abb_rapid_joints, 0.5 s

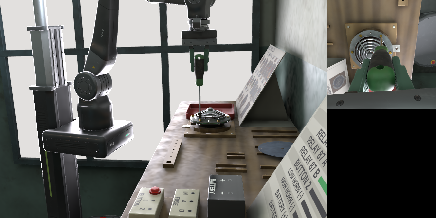R joints 5 26 72 0 82 67, 545 -105 230, 0 0 -100, -95 -31 0, 31. Torso joints 424. Base. Camera 893 -1253 378, -38 90 -23, 92 38 -4
MoveAbsJ [4.7,25.7,72.2,0.1,82.3,67.4], vmax, fine, tool0;
g_MoveTo 31.4;
Set_torso [423.8];
Set_base [0.0,0.0,0.0];

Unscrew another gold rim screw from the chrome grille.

MoveAbsJ [4.7,26.1,71.5,0.0,82.4,130.2], vmax, fine, tool0;
g_MoveTo 21.4;
Set_base [0.1,-0.1,0.0];
